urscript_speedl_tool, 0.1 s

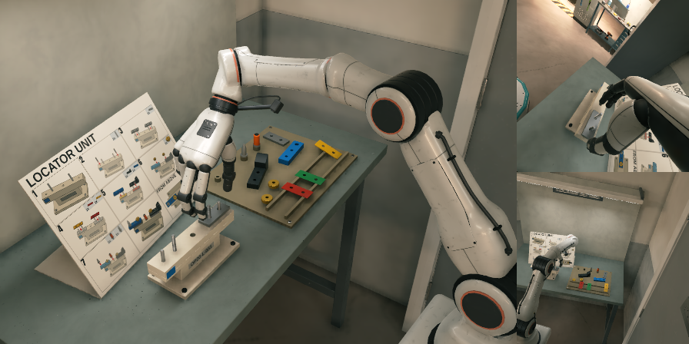R -100 753 953, -1 100 -2, -53 -2 -85, 92, tips 21 10 177, 34 123 178, 9 124 178, -14 57 93, -30 55 84. Camera 882, 0 58 81, 100 0 0

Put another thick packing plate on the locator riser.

speedl(in_tool([0.000, 0.000, 0.000, 0.00, 0.00, 0.00]), a=5)
rq_move(83)
set_thumb([0.000, 0.000, 0.000])
set_index([0.000, 0.000, 0.000])
set_middle([0.000, -0.009, -0.004])
set_ring([0.000, 0.000, 0.000])
set_little([0.000, 0.000, 0.000])
